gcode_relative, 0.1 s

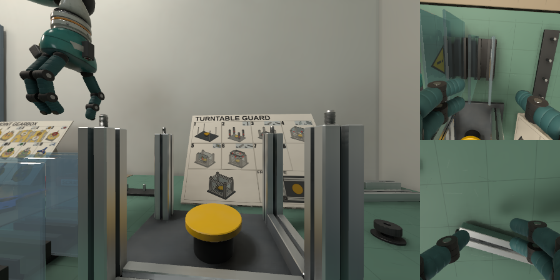R 383 -415 83, 1 0 -100, 0 -100 0, 44, tips 0 -31 145, 12 30 147, -12 30 146. L 448 315 236, 0 0 -100, 100 1 0, 56, tips 0 37 145, 12 -35 146, -12 -36 147. Base. Head 6 0. Camera 191 9 174, 100 10 0, 10 -100 0

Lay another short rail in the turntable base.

T1 G91 G1 X0.8 Y-18.9 Z0.3 A0.0 B0.0 C0.0 S44.1
T2 G91 G1 X0.0 Y0.0 Z0.0 A0.0 B0.0 C0.0 S55.7
